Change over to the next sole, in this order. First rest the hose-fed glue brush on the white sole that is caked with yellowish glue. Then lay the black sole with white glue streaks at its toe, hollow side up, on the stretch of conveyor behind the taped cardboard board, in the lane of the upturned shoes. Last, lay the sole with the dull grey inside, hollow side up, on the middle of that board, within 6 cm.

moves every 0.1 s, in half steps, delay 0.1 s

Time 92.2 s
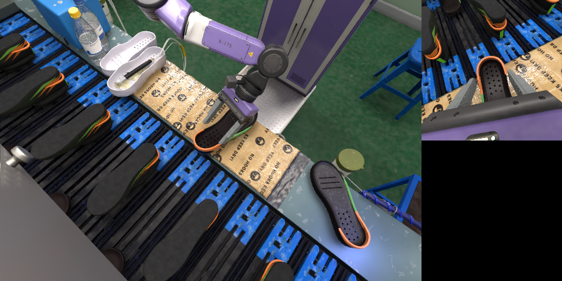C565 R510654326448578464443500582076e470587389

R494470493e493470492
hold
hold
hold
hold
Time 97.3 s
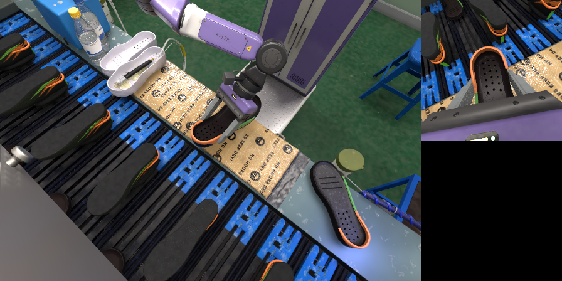C565 R508651325449578464442500582076e469583389

R498490499
hold
hold
R488496483500498500500
R471494462500496500500
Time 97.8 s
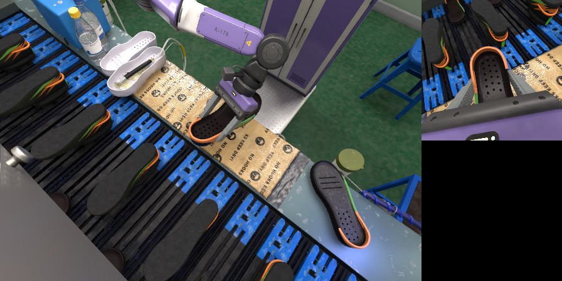C565 R507649324449578463442500582076e468581389

R457494442500492500500
R447494429500490500500
R442492422500490500500
R441490419498490499500
R440490416498490499500
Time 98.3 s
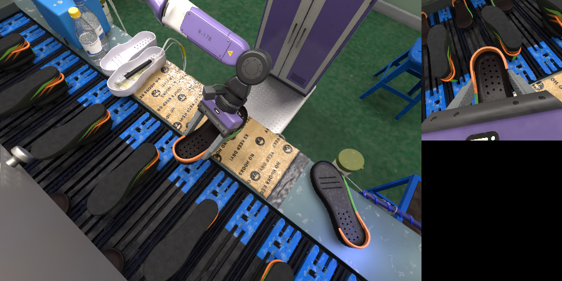C565 R493648305451578460437499577076e467574390

R442492417500490500500
R442490417498490499500
R441490419498490499500
R439490418500490500500
R440492416500490500500
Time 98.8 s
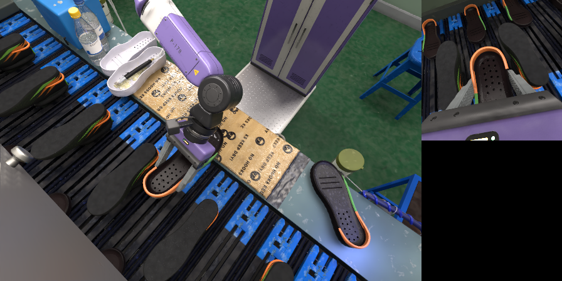C565 R476647282455578456430500572076e468570384

R441500419498492499500
R445510423498492499500
R458542443
R474576466e524542467
R487592485499498502500
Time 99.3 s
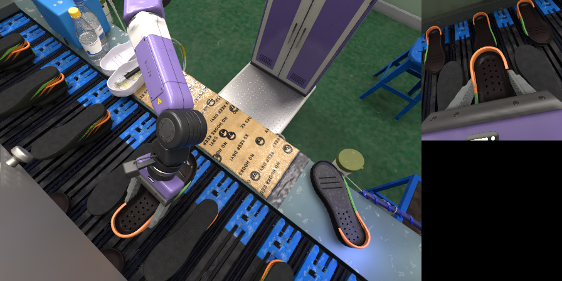C565 R461653263458578454426500567076e474576374

R494590493
R499576497
R502558501
R503538504
R503524504
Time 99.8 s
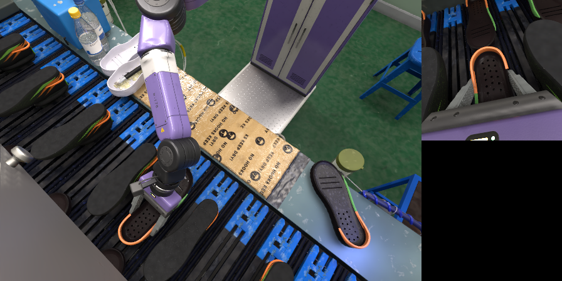C565 R460674261458578453425500567076e479588371

R501510503
hold
hold
R502496501500500500514
R502496501500500500512
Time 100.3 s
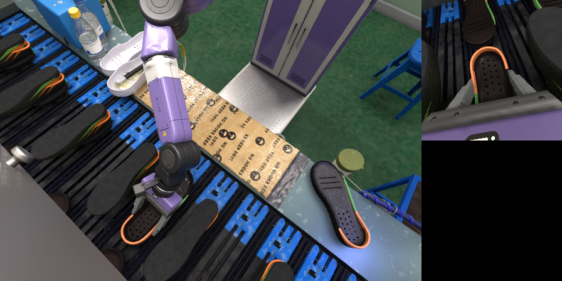C565 R460677261458578453425500567081e479589371

hold
hold
hold
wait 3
R499474502
R501446503500500500518
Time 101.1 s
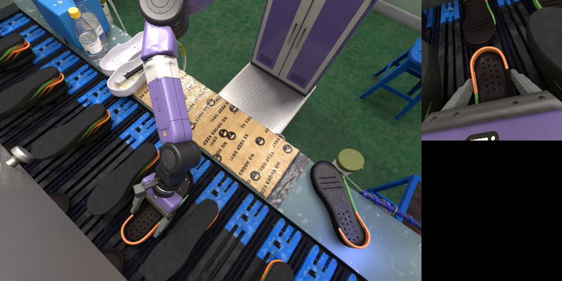C565 R460676261458578453425500567088e479587371

R501420503
R507404503
R522400506500498500500e479438512
R543410507501494498500e483442512
R572442507501490498500e492462503
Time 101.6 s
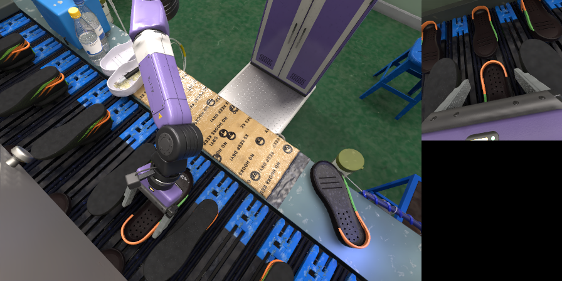C565 R464653262459577452424500565106e473573375

R597474506500486500500
R608490505500482500500
R610494505500482500500
R610496505500482500500
R609498503500482500500
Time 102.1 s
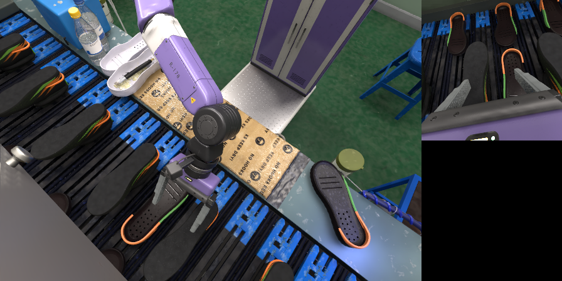C565 R491647263466578447415500553106e475572371

R608498505500482500500
R610496505500480500500
R610496505500480500500
R608496505500482500500e526498464
R609496507500482500500
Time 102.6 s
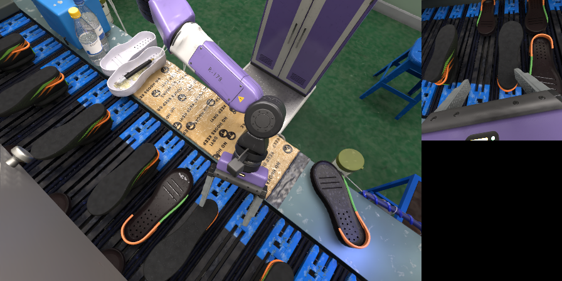C565 R521647264476577441407500537106e481573362

R609496507500480500500
R608498506500480500500
R610496505500482500500
R609496507498482499500
R609496507498480499500
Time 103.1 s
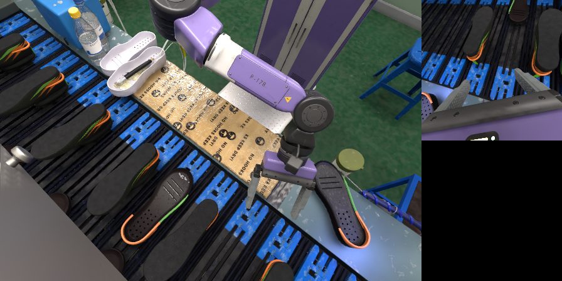C565 R552647265487577438402500520106e491575351

R609496507501480498500
R609496507501480498500
R608496509500480500500
R608496509498480499500
R609498507498480499500
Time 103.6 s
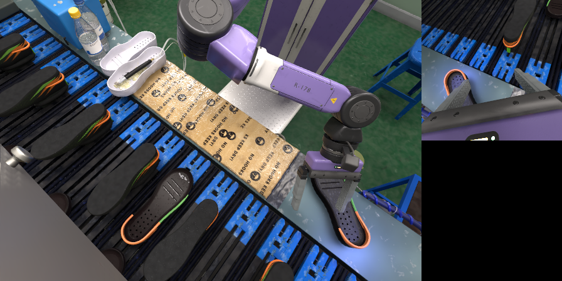C565 R582647267499577436400500501106e506576340

R607504504500480500500
R592522492500484500500
R569542480498488499500e556522480
R541548475498492499500
R515540478
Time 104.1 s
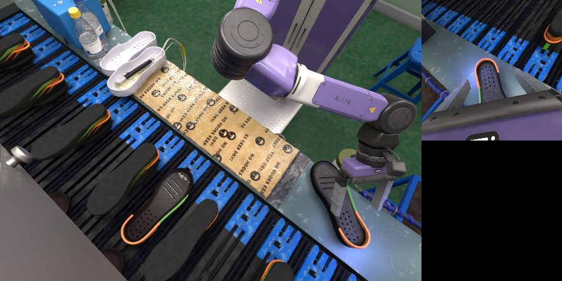C565 R606654264508577437401500486106e523581333

R501522487
hold
hold
hold
R499496502
hold
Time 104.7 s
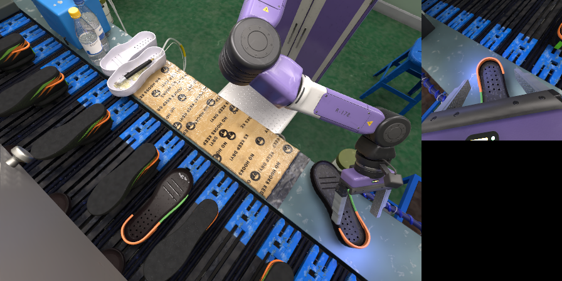C565 R607658261509577436401500486106e524583333

R499494502
hold
hold
hold
R501516498
R503538493
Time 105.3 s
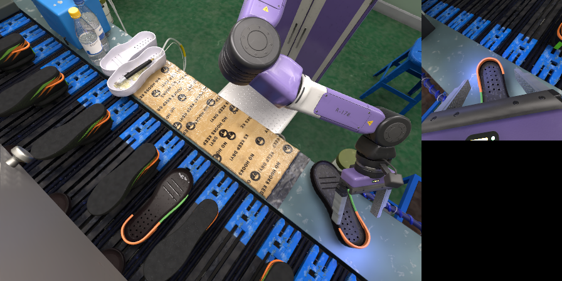C565 R607660261509577437401500486106e524584333

R505552494500502500500
R504554495
R503544499
R499528502
R499510502
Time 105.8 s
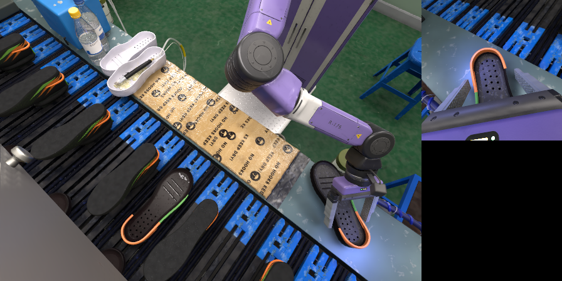C565 R608673260508577437401500487106e528592334

hold
hold
R499498502500500500460
R499498502500500500460
R499498502500500500460
R499496502500500500460
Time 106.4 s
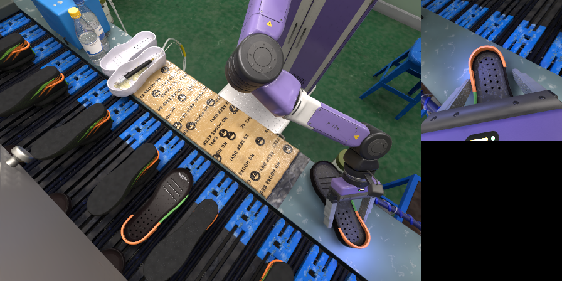C565 R608673260509577437401500487077e528592334

R499496502500500500460
R499496502500500500490
R500496500500500500490
R500496500500500500490
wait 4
R498476504
R498454504
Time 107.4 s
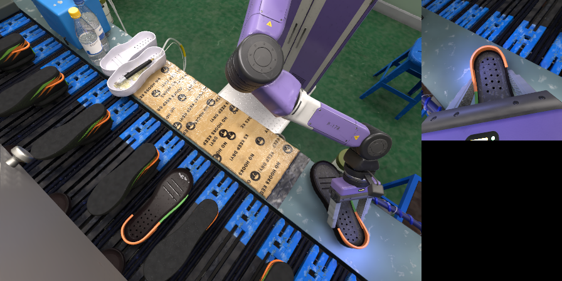C565 R608673260509577437401500487076e528591334

R498434504
R496424503
R494432504
R493450506
R496472505
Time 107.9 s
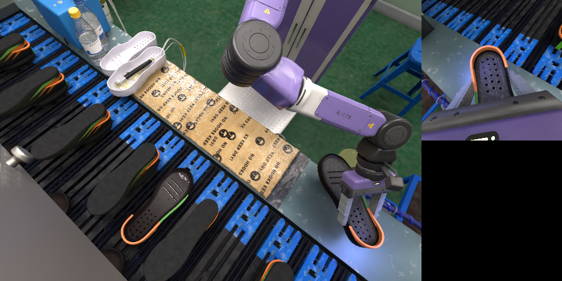C565 R607656260509577436401500486076e524582333

hold
R499496502
hold
R496496503
R481496513500508500500e490494502
R459496527500516500500
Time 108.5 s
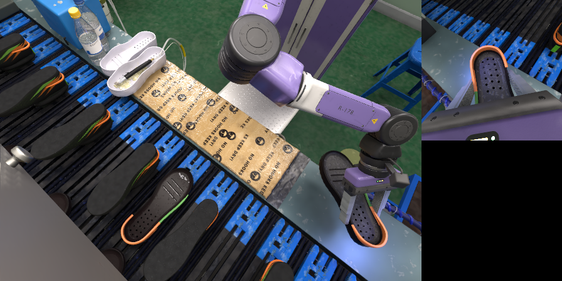C565 R605654262507577436401500489076e522581333

R437496539502526501500
R422498549502532501500
R415498555500536500500
R413498558502536501500
R413500558502536501500
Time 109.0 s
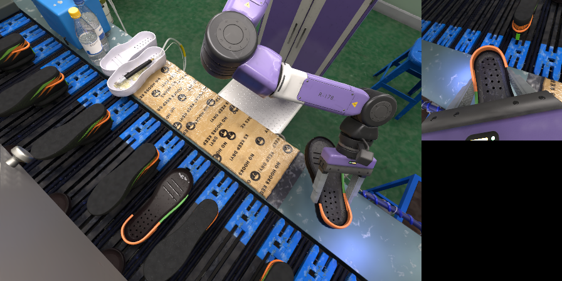C565 R585654275489577437402501518076e511584339

R411500558501538503500
R412500560501538503500
R414498561502538501500
R414498561502538501500
R414500561502538501500e464514534
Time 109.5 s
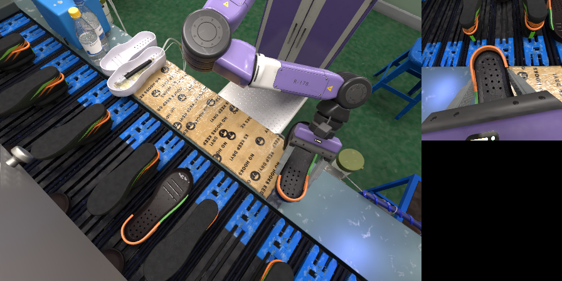C565 R561655291468577445414500550076e500589348

R416500562500538500500e464508534
R415500564502538501500e465482523
R415500564502536501500e469450510
R417498563501536503500e470434503
R418498565502538501500e471428504
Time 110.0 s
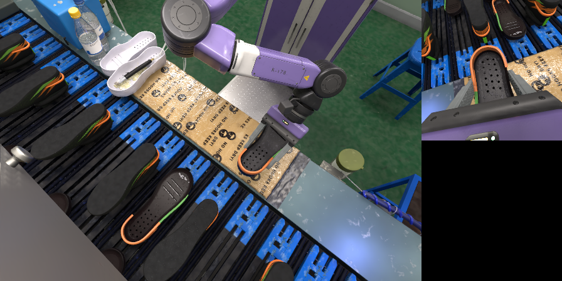C565 R538655308451577459436500577076e491581354

R417498565502538501500e472424507
R418498565502538501500e475428510
R420498566503538499500e467454529
R420498566502538501500
R420498566500538500500e459496554
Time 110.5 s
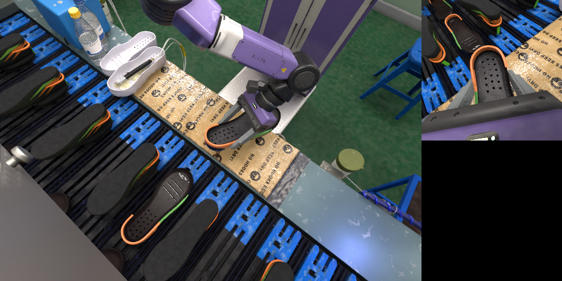C565 R516656326440577479467500594076e481568361

R423498565500536500500e462472548
R425500566502536501500e465466546
R425498566502536501500e461480559
R425502564500536500500e461496570
R434518560500532500500e468506562
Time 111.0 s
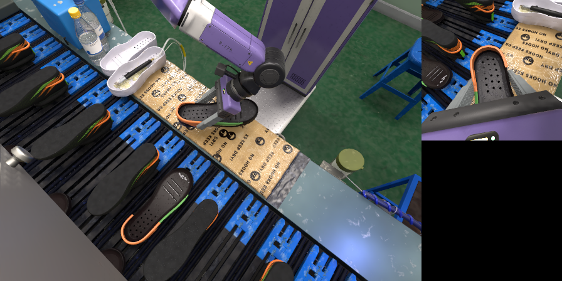C565 R494656344436577501501500600076e471563377

R448536550500526500500e481518546
R468546529499516502500
R490548511500506500500
R499538502
R502524501
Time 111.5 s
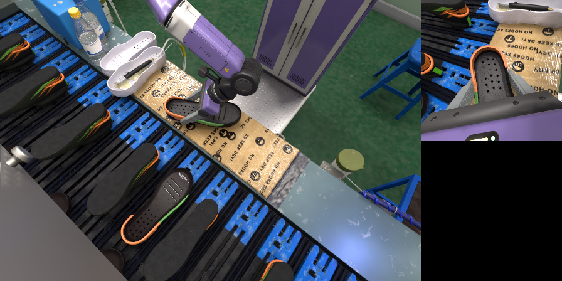C565 R487668351437577510514499599076e469570383

R503508499
R502500501
hold
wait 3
R503498499
hold
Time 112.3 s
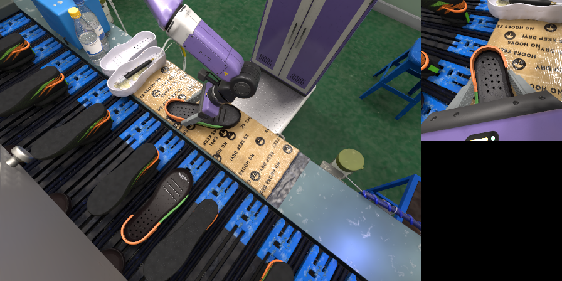C565 R487670351437577509514500599076e469571383

hold
hold
R502498501500500500524
hold
hold
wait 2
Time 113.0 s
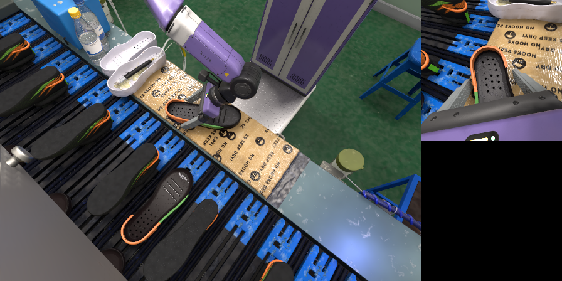C565 R487670351437577509514500599100e469572382

hold
R500486500
R500466500
R502444501
R505422503
R508412502
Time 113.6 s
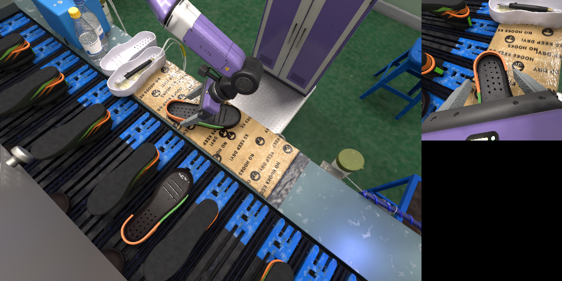C565 R487661351437577509514500599100e468564384

R511410501
R511420501e509408485
R511438501e514418480
R509462500e505460494
R504484502e504488497
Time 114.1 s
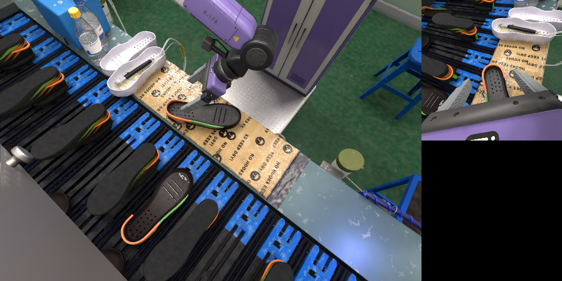C565 R490641351437577509514500599100e469547383

hold
hold
hold
hold
hold
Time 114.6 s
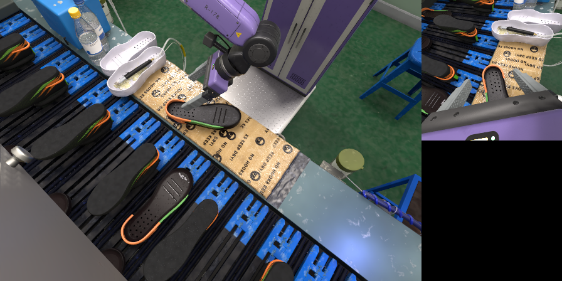C565 R490640351437577509514500599100e469547383

hold
hold
hold
hold
hold
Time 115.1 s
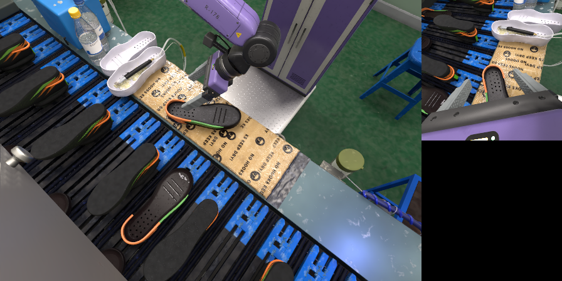C565 R490640351437577509514500599100e469547383

done
